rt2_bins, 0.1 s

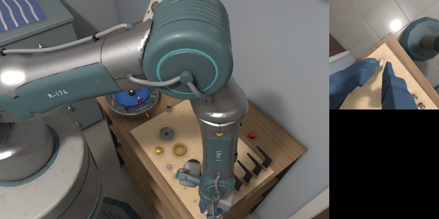R 337 -356 71, 0 0 -100, -42 91 0, 17. Camera 70 -460 893, 43 45 -78, 72 -69 -1

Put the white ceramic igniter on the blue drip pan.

0 128 128 126 128 128 128 208
